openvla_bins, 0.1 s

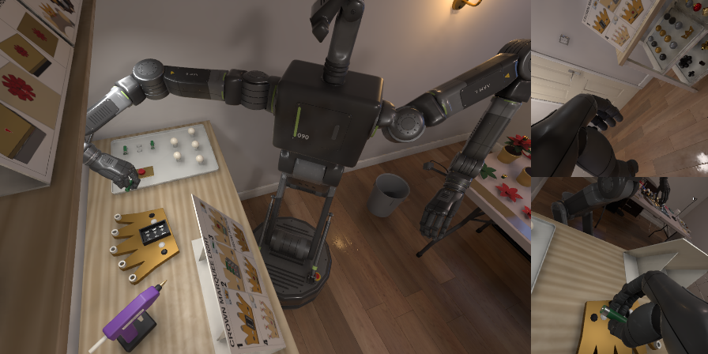R -458 23 896, -5 65 76, 99 10 -2, 10, tips 15 34 124, 24 58 125, 6 59 125, -10 43 56, -22 42 51. L 541 167 866, 10 91 40, 84 -29 46, 60, tips 15 -9 124, 21 -84 125, 4 -84 125, -12 -85 122, -27 -84 111. Base. Camera 896, 5 -65 -75

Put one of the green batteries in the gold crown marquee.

138 144 124 129 111 109 0 128 129 128 127 127 128 128 128 128 128 128 128 128 128 128 128 128 128 128 128 128 159 128 128 128 128 128 128 128 128 128 128 128 128 128 128 128 128 128 128
